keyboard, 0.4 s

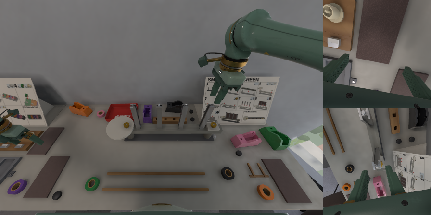R 210 279 316, 0 100 0, -2 0 100, 35. L -659 506 237, 0 100 -1, 100 0 -1, 110. Base. Head 0 47. Camera 593, 0 73 68, 100 0 0

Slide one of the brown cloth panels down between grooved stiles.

L> a2 f2
